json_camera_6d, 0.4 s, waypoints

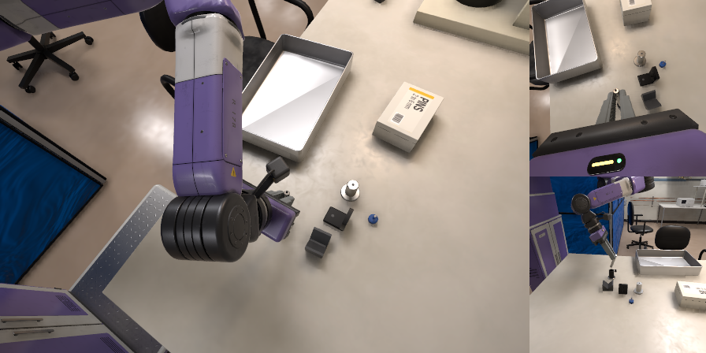R 35 45 563, 37 -4 93, 84 45 -32, 12. Camera 663, -12 -42 -90
{"arm": {"position": [0.035, 0.045, 0.563], "rotation": [0.404, -0.893, -0.199, 0.836, 0.449, -0.316], "gripper": 0.012}}

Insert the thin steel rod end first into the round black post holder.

{"arm": {"position": [0.037, 0.049, 0.567], "rotation": [0.399, -0.889, -0.225, 0.831, 0.454, -0.321], "gripper": 0.000}}
